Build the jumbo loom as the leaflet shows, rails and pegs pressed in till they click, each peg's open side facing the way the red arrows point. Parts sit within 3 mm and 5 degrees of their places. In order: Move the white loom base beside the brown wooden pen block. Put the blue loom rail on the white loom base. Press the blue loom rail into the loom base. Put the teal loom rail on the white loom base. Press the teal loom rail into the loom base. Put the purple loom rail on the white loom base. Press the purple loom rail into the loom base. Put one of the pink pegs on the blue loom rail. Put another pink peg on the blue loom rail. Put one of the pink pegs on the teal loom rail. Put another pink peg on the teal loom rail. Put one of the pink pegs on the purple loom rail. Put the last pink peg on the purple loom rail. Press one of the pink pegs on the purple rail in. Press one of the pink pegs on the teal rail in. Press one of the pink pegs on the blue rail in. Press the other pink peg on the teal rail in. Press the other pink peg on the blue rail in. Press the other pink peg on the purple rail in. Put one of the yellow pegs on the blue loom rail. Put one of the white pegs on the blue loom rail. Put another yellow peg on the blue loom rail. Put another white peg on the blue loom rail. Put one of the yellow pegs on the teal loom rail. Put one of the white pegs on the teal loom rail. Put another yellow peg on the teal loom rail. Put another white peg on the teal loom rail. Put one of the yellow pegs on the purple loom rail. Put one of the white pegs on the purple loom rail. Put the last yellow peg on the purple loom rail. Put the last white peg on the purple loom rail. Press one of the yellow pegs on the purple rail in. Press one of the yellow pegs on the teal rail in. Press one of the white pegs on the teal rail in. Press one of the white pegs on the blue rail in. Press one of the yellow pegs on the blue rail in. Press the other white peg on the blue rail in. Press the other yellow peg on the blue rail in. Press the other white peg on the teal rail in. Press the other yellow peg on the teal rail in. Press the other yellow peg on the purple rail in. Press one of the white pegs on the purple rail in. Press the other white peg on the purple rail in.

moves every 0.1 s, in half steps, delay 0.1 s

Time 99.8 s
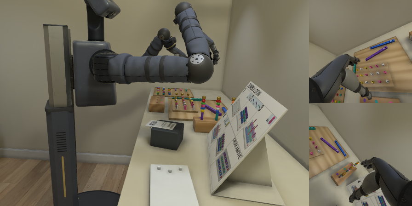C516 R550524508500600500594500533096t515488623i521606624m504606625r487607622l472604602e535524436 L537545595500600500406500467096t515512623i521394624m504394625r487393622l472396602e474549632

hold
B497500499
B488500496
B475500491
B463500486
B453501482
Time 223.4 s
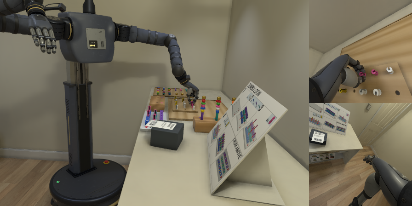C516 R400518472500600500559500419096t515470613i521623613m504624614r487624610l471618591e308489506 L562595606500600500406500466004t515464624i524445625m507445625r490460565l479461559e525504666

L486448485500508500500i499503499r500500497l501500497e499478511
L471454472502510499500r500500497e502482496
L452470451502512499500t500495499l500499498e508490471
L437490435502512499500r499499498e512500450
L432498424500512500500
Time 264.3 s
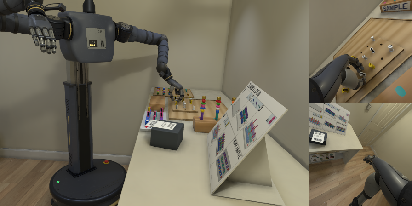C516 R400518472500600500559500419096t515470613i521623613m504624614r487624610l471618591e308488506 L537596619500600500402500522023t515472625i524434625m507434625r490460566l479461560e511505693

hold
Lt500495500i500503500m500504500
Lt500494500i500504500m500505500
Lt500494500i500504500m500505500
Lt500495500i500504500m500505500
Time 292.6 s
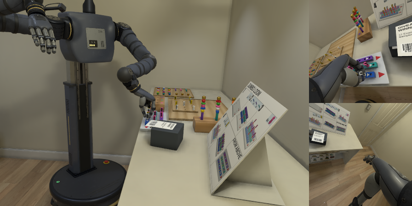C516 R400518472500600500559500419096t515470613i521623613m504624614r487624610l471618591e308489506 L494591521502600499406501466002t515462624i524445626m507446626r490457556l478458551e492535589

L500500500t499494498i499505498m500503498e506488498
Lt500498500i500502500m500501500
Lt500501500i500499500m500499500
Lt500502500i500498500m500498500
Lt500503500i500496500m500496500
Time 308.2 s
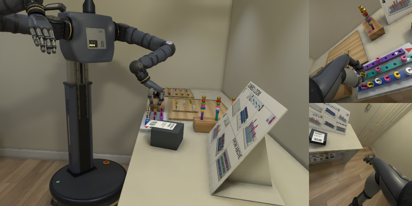C516 R400518472500600500559500419096t515470613i521623613m504624614r487624610l471618591e308489506 L503586551500600499401500488006t515464624i524444626m506443626r490460565l479461558e519515613

L502500503496470501500r500500497l500500498
L501514502496474501500r500500497l500500498
L500520500496480501500
L500516503i499503499r500499498l500499498
L500506503
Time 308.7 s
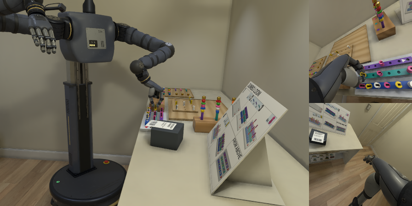C516 R400518472500600500559500419096t515470613i521623613m504624614r487624610l471618591e308489506 L504587551500600495406498467006t515464624i524444625m506442626r490460560l479460555e518519612

hold
hold
hold
L503502498498486501500
L504506499497474502500
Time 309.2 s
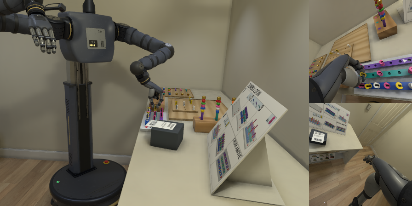C516 R400518472500600500559500419096t515470613i521623613m504624614r487624610l471618591e308489506 L504588552500600495407498465006t515464624i524444625m506442626r490459559l478459554e518519612

L502508499497480502500
L500508500498492501500
hold
hold
hold
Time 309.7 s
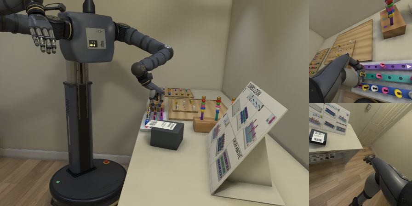C516 R400518472500600500559500419096t515470613i521623613m504624614r487624610l471618591e308489506 L504589551499600493412496453006t515464624i524444625m506443626r490459559l478459554e517522612

L500502500
L500504500
hold
L500500500t500495499i500502500
Lt500498500i500501500m500501500
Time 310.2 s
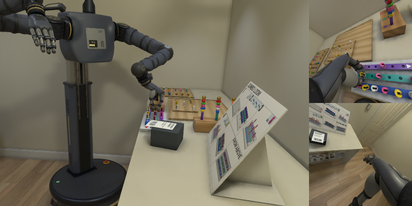C516 R400518472500600500559500419096t515470613i521623613m504624614r487624610l471618591e308489506 L504590551499600493412496454006t515464624i524444625m506443626r490459559l478459554e517522612

Lt500501500i500499500m500499500
Lt500502500i500498500m500498500
Lt500503500i500497500m500497500
hold
Lt500500499i500498500m500497500r500500501l500500501
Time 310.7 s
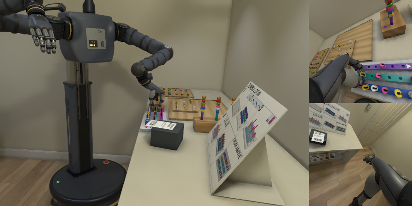C516 R400518472500600500559500419096t515470613i521623613m504624614r487624610l471618591e308489506 L504590551499600493412496454012t515467625i524441626m506440626r490459559l478459554e517522612

Lt500499500m500499500r500500502l500501502
L500498500t500501500i500497500m500498499r500500504l500501504
L500496500t500502500l501501504
L500492500t500503500i500497500r499500503
L500486500t500502500m500499500e503488498
L500480503r500500502l500500501e504486499
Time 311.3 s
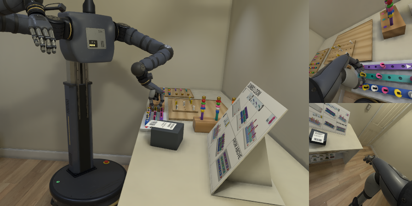C516 R400518472500600500559500419096t515470613i521623613m504624614r487624610l471618591e308489506 L504589551499600493412496454017t515469624i524438626m506437625r490459564l479461558e517522612

L507478512500498500500e510486510
L519480525503494500500t500502500i500498500m500498500r500501501
L537488542503492500500r500501501
L551498554502492499500m500498500
L564504567502490499500e526486571
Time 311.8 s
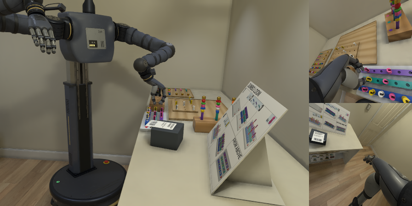C516 R400518471500600500559500419096t515470613i521623613m504624614r487624610l471618591e308489506 L508584556499600494413496450021t515471624i524435626m506435625r490460566l479461559e520518617

L570502575503488500500e526482576
L572500581503488500500e523480583
L572498584503488500500e518480587
L570498585503488500500e512480589
L568500586503488500500e506482584
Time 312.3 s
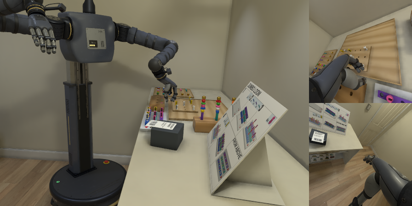C516 R400518472500600500559500419096t515470613i521623613m504624614r487624610l471618591e308489506 L526584577500600496419497442022t515472624i524435626m507434625r490460566l479461559e526514638

L568502586503488500500e502482582
L568502586503488500500e497484575
L562502578503488500500e494486565
L552506568502490499500e493488553
L538522549502490499500e495498529
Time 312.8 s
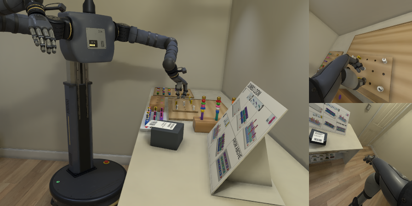C516 R400518472500600500559500419096t515470613i521623613m504624614r487624610l471618591e308488506 L544585600499600498426498433022t515472624i524435626m507434625r490460566l479461559e526509659

L523538527503490500500
L510544510
L503540500502496499500
L500524497
hold
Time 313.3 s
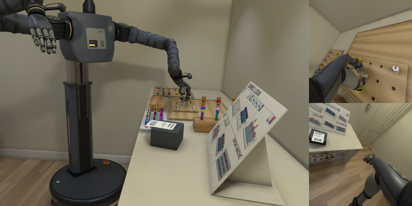C516 R400518471500600500559500419096t515470613i521623613m504624614r487624610l471618591e308488506 L550594607500600500431499428022t515472624i524435626m507434625r490460566l479461559e525511661

hold
hold
L500504500
L499510498t500495500i500505500m500504500
Lt500494500i500506500m500505500
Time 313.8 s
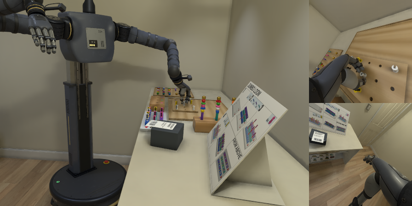C516 R400518472500600500559500419096t515470613i521623613m504624614r487624610l471618591e308488506 L550595607500600500431500428022t515472624i524435626m507434625r490460566l479461559e525512660

L498504501i500506500m500505500
Lt500495500i500506500m500505500
L500500500t500496500i500506500m500505500
Lt500495500i500507500m500505500
Lt500499500m500506500
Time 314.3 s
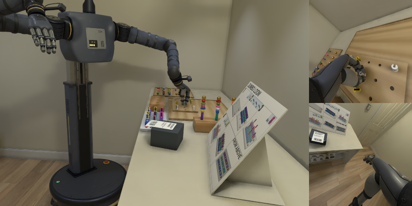C516 R400518472500600500559500419096t515470613i521623613m504624614r487624610l471618591e308488506 L549596607500600500431500428006t515464625i524444626m507443626r490460566l479461559e525513660

Lt501500500i499501499m500503500
Lt501494498i499504498m500502498r500500499
Lt502488496i498506498m499502498r500500497l500500498
Lt501488496l501500497
L500492500t501490497m500503498r500500497
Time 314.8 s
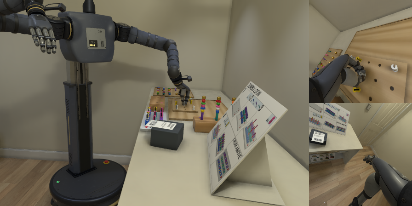C516 R400518472500600500559500419096t515470613i521623613m504624614r487624610l471618591e308488506 L549596607500600500431500428002t515463624i524446626m506445625r490460564l479461558e525513660

L500482500m500504498r500500497l501499497
L500464500500506500500r500500497
L499448498500514500500r500500497l500500498
L493434490500522500500r500500497l500500498
L482436476500526500500e503470508
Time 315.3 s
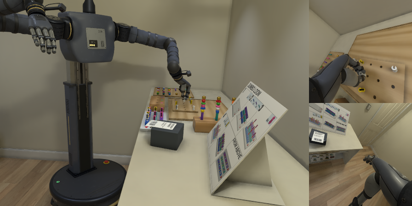C516 R400518472500600500559500419096t515470613i521623613m504624614r487624610l471618591e308488506 L549587606500600500426500433002t515463624i524446626m506445625r490460560l479460554e525510663

L466458453502528499500r500499498l500499498e507484480
L449484433502528499500e509502456
L440496418500530500500e508512438
L436496413500532500500m500503499r499499499l500499499e507510430
L432498411500532500500e504508424
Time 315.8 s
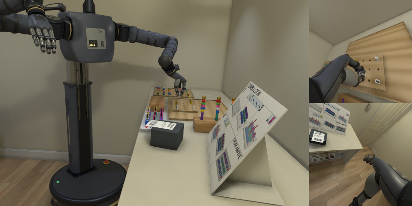C516 R400518471500600500559500419096t515470613i521623613m504624614r487624610l471618591e308489506 L538580590501600500411501455002t515463624i524446626m506445625r490459557l479459552e526507656

L429500413500532500500
L429502413500532500500t501491497r500498499
L429502411500532500500
L431502409500534500500e486506413
L432500411500532500500
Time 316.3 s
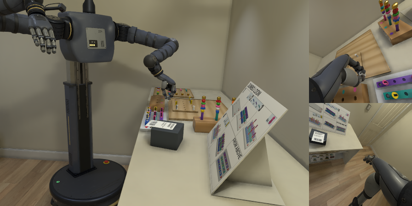C516 R400518472500600500559500419096t515470613i521623613m504624614r487624610l471618591e308488506 L519580566501600500401501484002t514463624i524446626m506445625r490457556l478458551e526511635

L434498414500530500500
L438502422499530498500
L452520441499528498500e477506444
L468540461500524500500e484514469
L485546481498520501500e489516486
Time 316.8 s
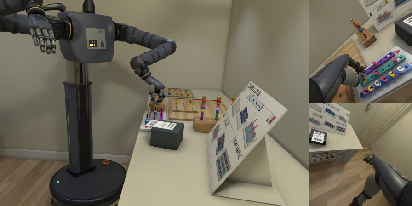C516 R400518471500600500559500419096t515470613i521623613m504624614r487624610l471618591e308488506 L504583546502600501401502511002t514463624i524446626m506445625r490457556l478458551e521513614

L495542494498514501500e496516501
L502522499
L501508502500502500500
hold
L500500500
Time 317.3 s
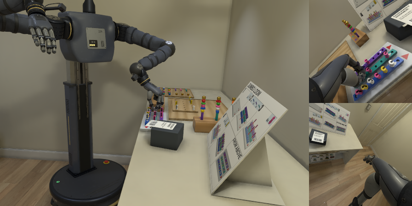C516 R400518472500600500559500419096t515470613i521623613m504624614r487624610l471618591e308488506 L503590544502600500402502520002t514463624i524446626m506445625r490457556l478458551e519516613

hold
L501500502497500500500
L502504506t500492497
L502506506497498500500
hold
L501504502
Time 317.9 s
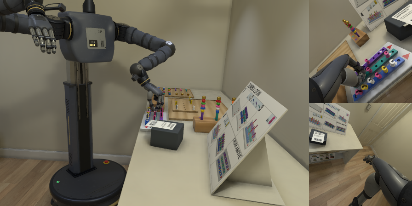C516 R400518472500600500559500419096t515470613i521623613m504624614r487624610l471618591e308488506 L503590545502600499402502519002t514463624i524447626m506445625r490457556l478458551e519516614

L501506502
hold
L500502500
hold
hold
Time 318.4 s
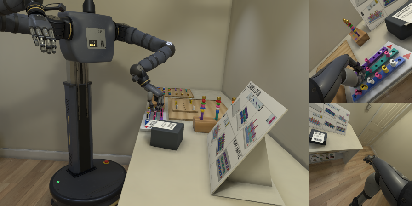C516 R400518472500600500559500419096t515470613i521623613m504624614r487624610l471618591e308488506 L503591545502600498402502519002t514463624i524447626m506445625r490457556l478458551e519517614

L500502500500496500500
L500504500500492500500
hold
L498500501t501494499i499505498
Lt500498500i500502500m500501500
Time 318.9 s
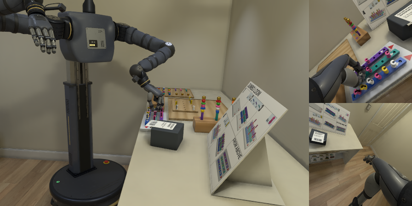C516 R400518472500600500559500419096t515470613i521623613m504624614r487624610l471618591e308488506 L503591545502600498401503515002t513463624i524447626m506445625r490457556l478458551e519518613

L501500502t500501500i500499500m500499500
Lt500502500i500498500m500498500
Lt500503500i500494501m500496500
Lt500503499i500494500m500495500
Li500493500m500497500
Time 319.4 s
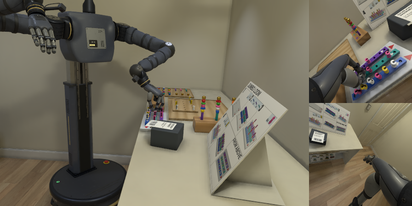C516 R400518472500600500559500419096t515470613i521623613m504624614r487624610l471618591e308488506 L503591545502600498401502515006t513466625i524447626m506442625r490457556l478458551e519518614

Lt500499500i500494500
Lt501499500i500493499r500501502l500501502
Li500496499r500501504l501502503
Lt501502500i500497499m500498500r500503505l501502505
L500496500r500501506l500501504
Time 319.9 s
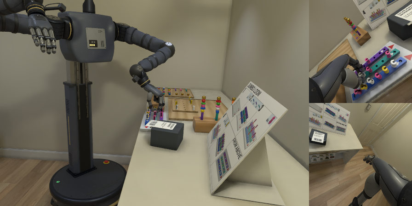C516 R400518472500600500559500419096t515470613i521623613m504624614r487624610l471618591e308488506 L503591545502600498401502515013t514467624i523439626m506439625r490458558l478459553e519518614

L499494498t501503501i500498500m500497500
L497488500r500499503l500500502
L498482501500498500500t501501500m500499500r500500502
L506474508500492500500l501500502
L513472520500484500500t500502500i500498500m500498500r500501501
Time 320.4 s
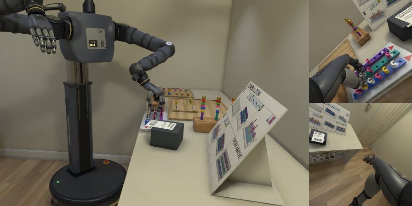C516 R400518472500600500559500419096t515470613i521623613m504624614r487624610l471618591e308488506 L503589545502600498401503515018t515470625i523436626m506436625r490459565l478461558e519517614

L526478541500476500500e513488523
L536488560500470500500r500500501
L545494579501466502500
L549498591501462502500
L550500595501460502500e519494574
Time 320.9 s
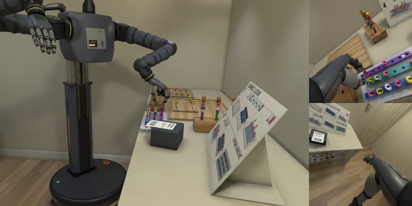C516 R400518471500600500559500419096t515470613i521623613m504624614r487624610l471618591e308488506 L510584557502600499400502492022t515472625i523435626m506434625r490460566l479461559e523515623

L549500594501460502500e516490573
L549500591500462500500e511492577
L550500592500462500500e507492578
L554500594501460502500e504488580
L553500596501460502500e499488581
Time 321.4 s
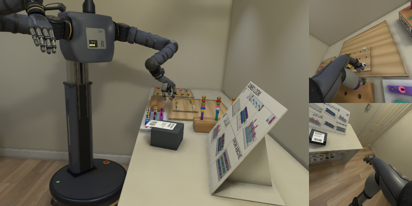C516 R400518471500600500559500419096t515470613i521623613m504624614r487624610l471618591e308488506 L524584583502600499410501457022t515472625i523435626m506434625r490460566l479461559e526513644

L551502590501462502500e496488574
L545506579501466502500e493490560
L534522557500468500500e494500535
L522538536500470500500
L511546517500476500500
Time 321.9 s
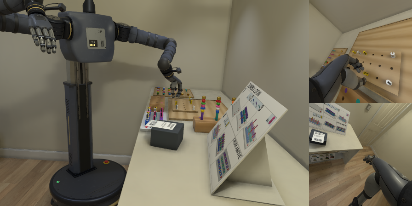C516 R400518472500600500559500419096t515470613i521623613m504624614r487624610l471618591e308488506 L536586605500600500430500429022t515472625i523435626m506434625r490460566l479461559e525511661

L504540505500484500500
L500524500500492500500
hold
hold
L500500500500500500500
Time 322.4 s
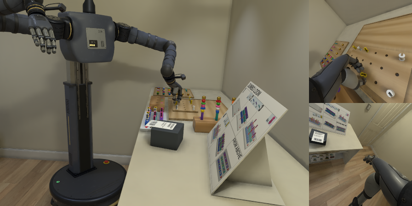C516 R400518472500600500559500419096t515470613i521623613m504624614r487624610l471618591e308488506 L537594607500600500440500420022t515472625i523435626m506434625r490460566l479461559e524515660

hold
L499508498
L496514498t500495500i500505500m500504500
Lt500494500i500506500m500505500
L500504500t500494500i500506500m500505500
Lt500495500i500506500m500505500
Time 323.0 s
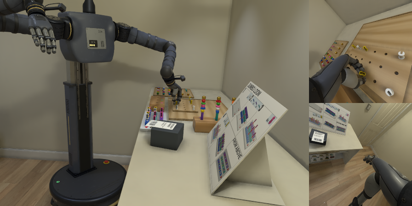C516 R400518472500600500559500419096t515470613i521623613m504624614r487624610l471618591e308488506 L537596607500600500440500420015t515468625i523438626m506437625r490460566l479461559e524516659

Lt500495500i500506500m500505500
Lt500495500i500506500m500505500
Lt500499500m500506500
Lt500496499i500503499m500502499
Lt501491497i499505498m500503498r500500498l500500499
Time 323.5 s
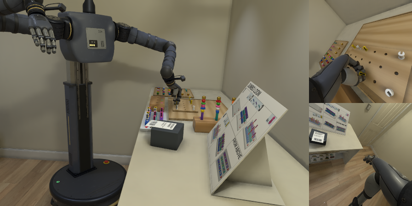C516 R400518472500600500559500419096t515470613i521623613m504624614r487624610l471618591e308488506 L537596607500600500440500420004t515464625i524445627m506444626r490460566l479461559e524516659

Lt501490497i499504498r500500497l500500497
L499498498t501492497i499503498m500502498r500500497
L499492498m500503498r500500497l501500498
L500482500r500500497l500499498
L500468500500504500500t501494498r500500497l500500498
